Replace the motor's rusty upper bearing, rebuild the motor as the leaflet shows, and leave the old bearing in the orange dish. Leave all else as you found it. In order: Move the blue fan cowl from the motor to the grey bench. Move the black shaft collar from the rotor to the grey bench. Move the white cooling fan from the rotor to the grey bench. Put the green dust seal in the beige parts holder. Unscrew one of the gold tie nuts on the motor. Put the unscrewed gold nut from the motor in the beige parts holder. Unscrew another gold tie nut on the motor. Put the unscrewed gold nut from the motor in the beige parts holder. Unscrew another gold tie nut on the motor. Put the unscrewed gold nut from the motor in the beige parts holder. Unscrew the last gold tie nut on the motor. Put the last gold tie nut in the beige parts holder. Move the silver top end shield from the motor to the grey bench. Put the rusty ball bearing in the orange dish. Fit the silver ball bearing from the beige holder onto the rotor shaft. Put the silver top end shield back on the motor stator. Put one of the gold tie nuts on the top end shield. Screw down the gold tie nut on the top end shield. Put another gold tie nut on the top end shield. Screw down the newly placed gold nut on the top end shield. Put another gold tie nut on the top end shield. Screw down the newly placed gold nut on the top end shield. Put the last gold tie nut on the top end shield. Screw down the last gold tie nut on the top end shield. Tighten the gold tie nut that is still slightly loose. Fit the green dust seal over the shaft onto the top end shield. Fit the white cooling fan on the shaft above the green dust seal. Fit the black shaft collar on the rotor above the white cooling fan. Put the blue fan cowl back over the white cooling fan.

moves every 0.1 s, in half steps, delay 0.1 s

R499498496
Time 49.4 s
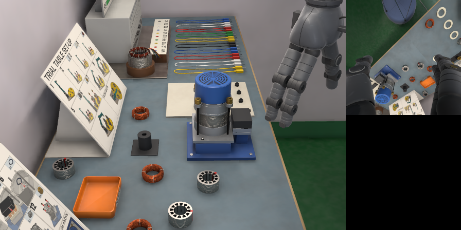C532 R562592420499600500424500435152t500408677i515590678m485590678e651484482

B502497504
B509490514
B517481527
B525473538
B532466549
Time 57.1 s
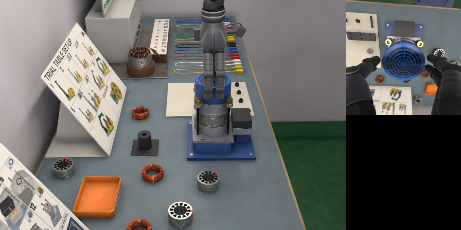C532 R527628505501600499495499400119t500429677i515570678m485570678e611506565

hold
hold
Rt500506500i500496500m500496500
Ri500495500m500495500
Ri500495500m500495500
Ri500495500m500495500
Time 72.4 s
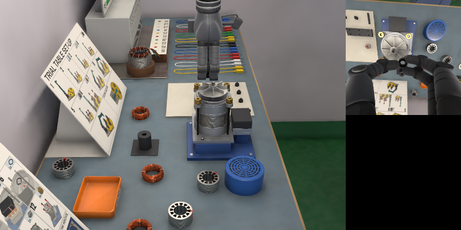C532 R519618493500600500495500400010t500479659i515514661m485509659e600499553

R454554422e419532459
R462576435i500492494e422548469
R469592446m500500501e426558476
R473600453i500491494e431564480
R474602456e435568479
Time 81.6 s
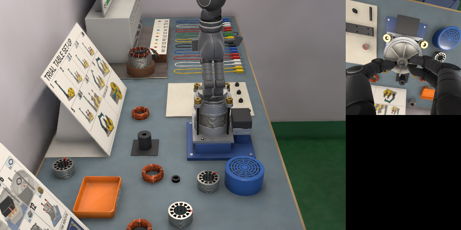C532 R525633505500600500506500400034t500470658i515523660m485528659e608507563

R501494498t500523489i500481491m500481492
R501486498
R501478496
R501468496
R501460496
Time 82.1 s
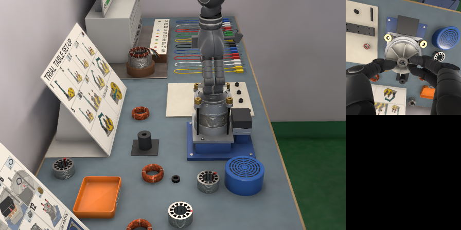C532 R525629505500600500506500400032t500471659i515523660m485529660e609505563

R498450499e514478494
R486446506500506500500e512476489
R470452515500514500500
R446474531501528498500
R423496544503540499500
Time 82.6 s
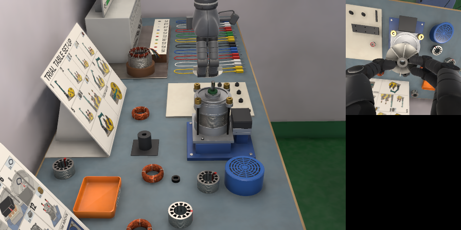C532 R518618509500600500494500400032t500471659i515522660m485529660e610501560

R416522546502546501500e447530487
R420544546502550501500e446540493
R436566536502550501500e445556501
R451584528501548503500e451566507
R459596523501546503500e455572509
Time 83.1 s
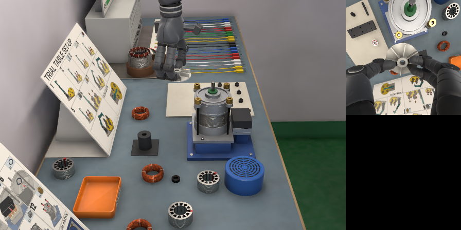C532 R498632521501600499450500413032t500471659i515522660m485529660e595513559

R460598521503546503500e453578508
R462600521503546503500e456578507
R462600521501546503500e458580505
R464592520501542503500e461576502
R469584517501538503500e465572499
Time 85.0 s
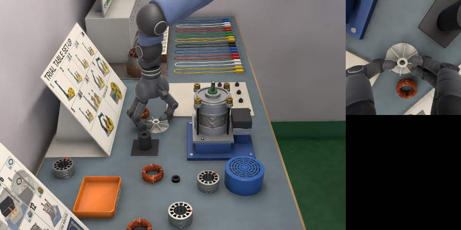C532 R483677530500600500411500455033t500470659i515522660m485528660e578545560

R503502497t500497500i500504500m500504500
Rt500495501i500505501m500505501
Rt500492502i500514501m500509506
Rt500492502i500515501m500510507
Rt500493502i500514500m500511507
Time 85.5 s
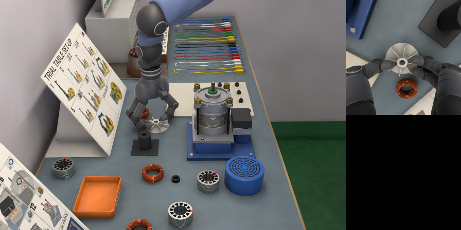C532 R483677530500600500411500455043t500465659i515530660m485531660e579544560

Rt500495501i500505500m500512507
Rt500497501i500498500m500513507
R499500496t500499500m500514506
R499492496i500497500m500515506
R501478496t500502500m500515506
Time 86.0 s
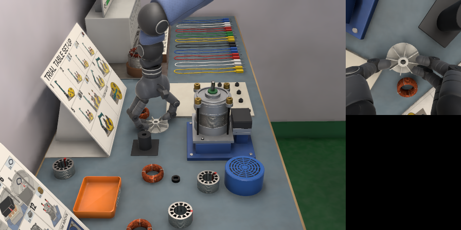C532 R483676531499600500411499455053t500460660i515536660m485535664e579544560

R504460493501498498500t500503499i500499500m500504498
R519430485501486498500t500505499i500497500m500493498e515456499
R541408476501470498500t500502499i500499500m500492496e527436500
R557402466500458500500t500502500i500498500m500495501e540430507
R565406462500454500500t500504499i500497499m500494500e546434508
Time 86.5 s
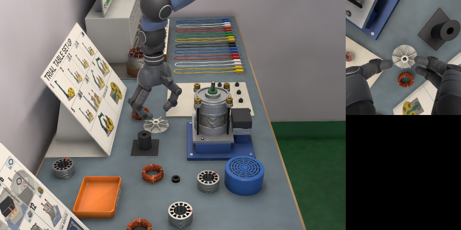C532 R489660527499600500419500442049t500464659i515534660m485538664e587530561

R567406461499452497500t500508498i500494498m500493500e547434505
R565406460499448496500t500507498m500493498
R565406460499448497500t500496500i500504501m500500495
R568410459499450497500t500493501
R572420458501452498500e549444499
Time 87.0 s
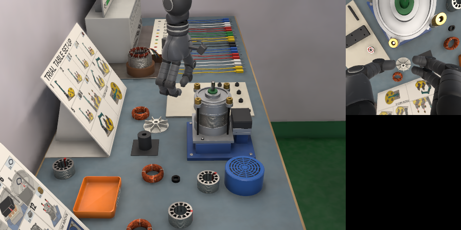C532 R507635516499600500455499411041t500468658i515531659m485532662e602512563

R573436456499454497500m500502499e547452498
R568458459499460496500
R559478466499468496500
R540492475499478497500
R524498483499486497500
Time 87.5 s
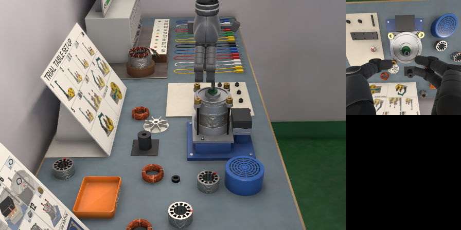C532 R525622506499600500490500400048t500464658i515535660m485534660e612503564

R512498489
R504496495
R501496496500500500500
hold
hold
hold
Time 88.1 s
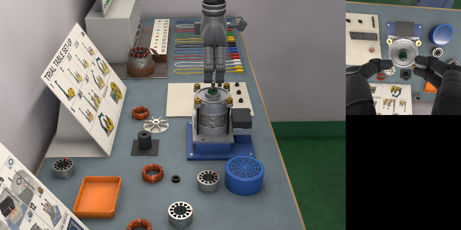C532 R527623505500600500494500400048t500464658i515535660m485534660e613503564

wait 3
R503508497t500503500i500497500m500497500
R503518497t500510500i500490500m500490500
R501532498t500505499i500496499m500496499e488516505
R501540498t500503500i500498500m500498500e484518503
R501536496t500503500i500496500m500496500
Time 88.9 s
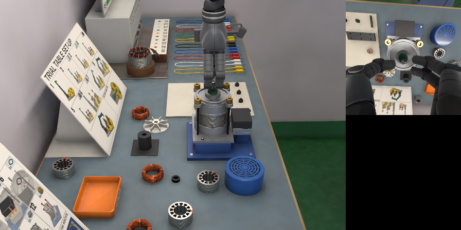C532 R527630505500600500494500400036t500470658i515529660m485529660e610506564

R503526497
R503516497t500503500
R503510499t500505498i500495498m500495498
Rt500512494i500490495m500490495
R501498496t500500499i500499500m500499500
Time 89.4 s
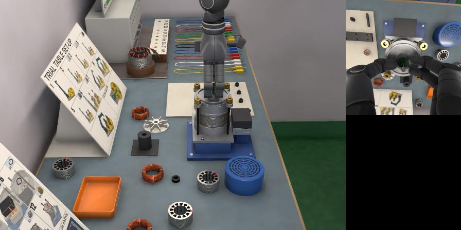C532 R527635505500600500494500400020t500478656i515521658m485521658e609509565

Rt500496502i500503502m500503502
Rt500495503i500505503m500505503
Ri500503501
Rt500505501i500496501m500496501
Rt500507500i500495500m500495500
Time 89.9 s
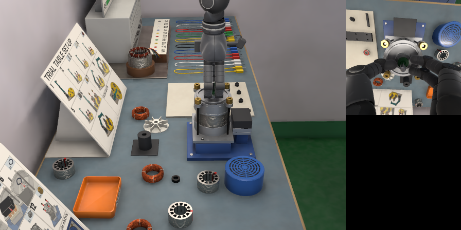C532 R527635505500600500494500400026t500475659i515524660m485523660e609509565

Ri500495500m500495500
Rt500499500i500495500m500495500
Ri500499500m500495500
Rm500495500
Rm500494500
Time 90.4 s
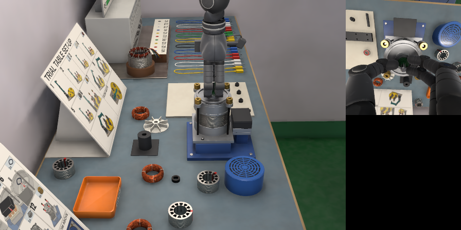C532 R527635505500600500494500400017t500477659i515518660m485516661e609509565

Rt500502499i500498499m500499499
Rt500503499
R501492498
R501486498t500503499i500497499
R501476496t500503499m500499500
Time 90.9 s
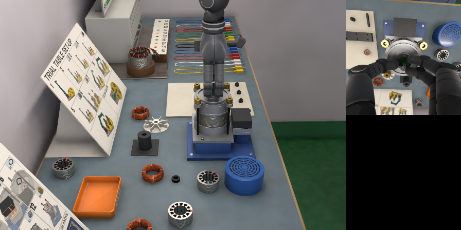C532 R527633505500600500494500400017t500478659i515519660m485515660e609508565

R501466496i500496499
R501456496
R500450500e515476492
R496448511
R490452526
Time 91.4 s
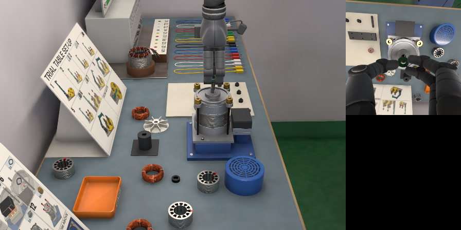C532 R527622506500600500495500400016t500478659i515519661m485515660e614502564

R478470556
R467490584
R462510597e503518511
R461526597t500504498i500496498e493520508
R466548586m500498499
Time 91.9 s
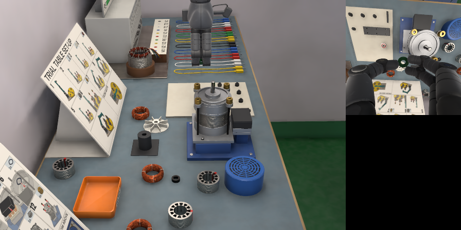C532 R518621529501600499494499400016t500478659i515519661m485515660e616505567

R472568575i500495497
R476586562
R478594554e472554516
R482598551i500495498e471552512
R482596549e474564517
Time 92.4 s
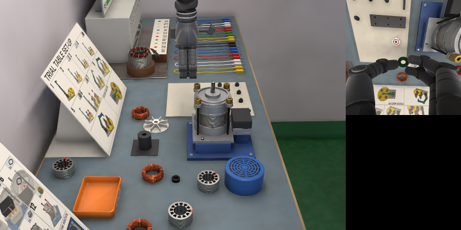C532 R511645548501600499494499400016t500478659i515518661m485515660e610518571

R482596549e478590529
R483592547e481592527
R486584537e486590525
R490568524e492590525
R495552509e496576520
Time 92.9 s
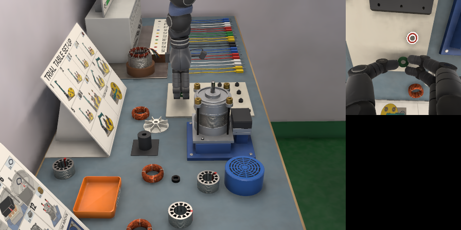C532 R506669560501600499494499400016t500478659i515518661m485515660e605541577

R500536500m500499500e496552511
R501522496i500496498
R501514496t500503499
hold
Rt500503499
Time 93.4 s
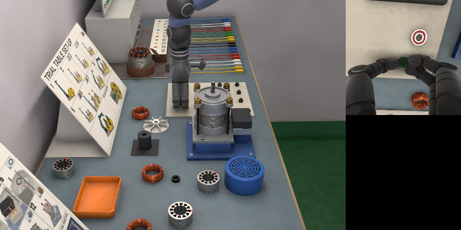C532 R506676560500600500494500400016t500478659i515519661m485515661e605547579

Ri500495497
Rt500504498
Rt500503499i500496498
Rt500501500i500498500m500499500
Rt500499500i500501500m500501500
Rt500497500i500502500m500502500
Rt500496500i500504500m500504500
Rt500496500i500505500m500505500
Rt500497500i500505501m500505501
Rt500497500i500504501m500504501
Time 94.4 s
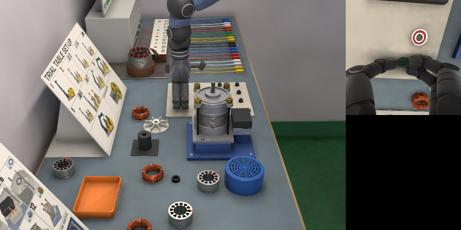C532 R506676560500600500494500400024t500474658i515522660m485518660e605547579

R501496496i500503501m500504501
R501490496t500501500i500503501
R501480496
R501466496t500503500i500499500m500503500
R501460496m500502500
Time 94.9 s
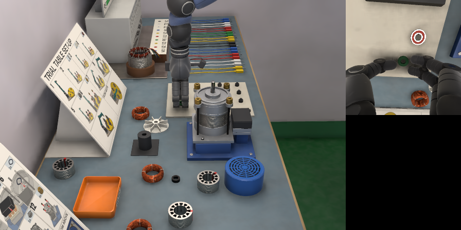C532 R506672560500600500494500400028t500474658i515525661m485522661e606546579

R501468498m500501499
R501480498i500499499
R501488498
hold
hold
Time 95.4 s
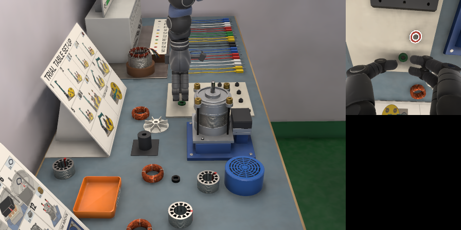C532 R506668560500600500494500400026t500475658i515523660m485523660e607544579

hold
Rt500498503i500502503m500502503
Rt500486512i500516513m500516513
Rt500460521i500541520m500541520
Rt500444515i500551515m500552515
Rt500455506i500544505m500544505
Rt500473498
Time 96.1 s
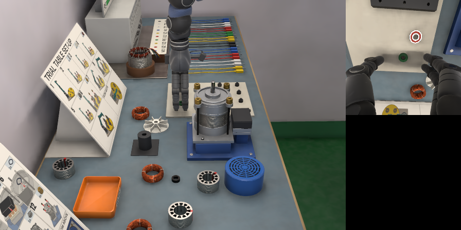C532 R506668560500600500494500400132t500421679i515575681m485576681e607544579

Rt500487497i500515497m500515497
hold
Ri500505499m500505499
R502492494500504500500t500505500i500495500m500495500
R503484490500510500500i500494500m500494500
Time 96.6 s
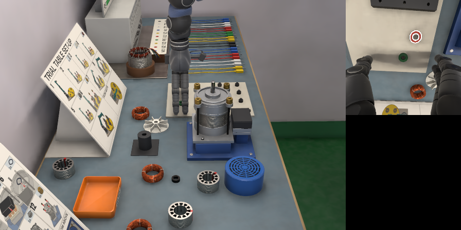C532 R506667560500600500493500400152t500410677i515589678m485589678e607543579

R505470485502520501500t500505500
R505454477502532501500t500504500i500496500m500496500e501484496
R507446473500538500500i500495500m500495500
R507444473501538498500t500503500i500495500m500495500
R509446473501538498500t500503500i500496500m500496500
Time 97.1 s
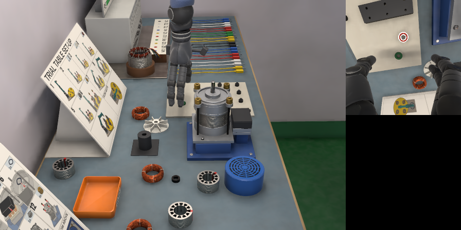C532 R508656554500600501465500406139t500417677i515579678m485579678e609539579

R507446473498540499500i500496500m500496500e504478495
R507446473498540499500t500503500i500496500m500496500e504460489
R507442473500538500500t500503500i500496500m500496500e500458485
R507442471501538498500t500503500i500496500m500496500e500460485
R507446471501540498500t500503500i500495500m500496500e499458483
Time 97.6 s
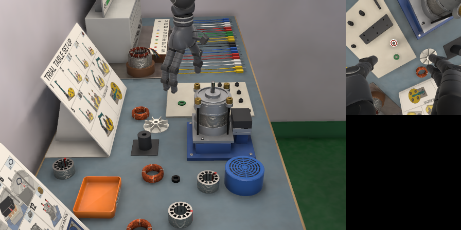C532 R509641547500600500432500427128t500422677i515573678m485573678e611528576

R508448469500542500500t500503499i500495500m500496500e500464485
R511450466500542500500t500503499i500495500m500495500e504470489
R512454462498542499500t500504500i500495500m500495500e501464484
R512458456499544497500t500504500i500495500m500495500e499466483
R512462451501546498500t500504500i500495500m500495500e497480489
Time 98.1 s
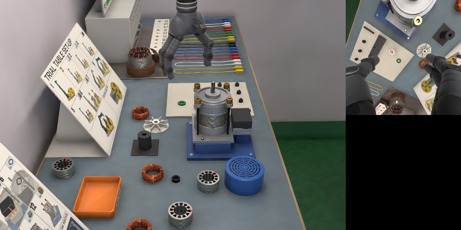C532 R512629538500600500408500461116t500428677i515566678m485567678e612517572

R513468447500546500500t500504500i500495500m500495500e497486491
R515474446500546500500t500504500i500495500m500495500e497470482
R516480444500544500500t500504500i500495500m500495500e495474484
R514484444500540500500t500504500i500495500m500495500e492492491
R515490446498538499500t500505500i500495500m500495500e490504497
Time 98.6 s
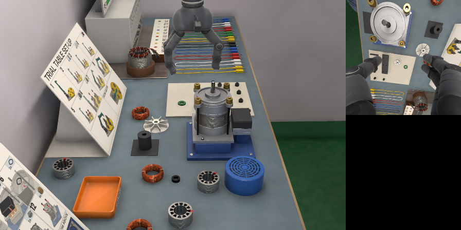C532 R515623523500600501400500503102t500434677i515558678m485559678e611511568

R514494456498530499500t500505500i500495500m500495500
R510496470498520499500t500505500i500495500m500495500
R506498483500510500500t500504500i500495500m500495500
R501498490500504500500t500504500i500495500m500495500
Rt500504500i500495500m500495500
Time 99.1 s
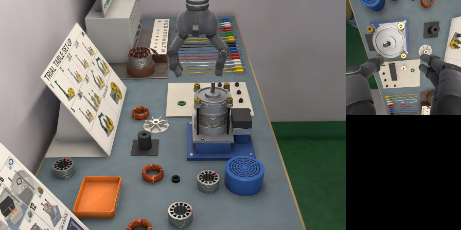C532 R517622516500600500402500520088t500441677i515551678m485552678e610511567

Rt500504500i500495500m500495500
Rt500504500i500495500m500495500
Rt500505500i500495500m500495500
Rt500505500i500495500m500495500
Rt500505500i500495500m500495500
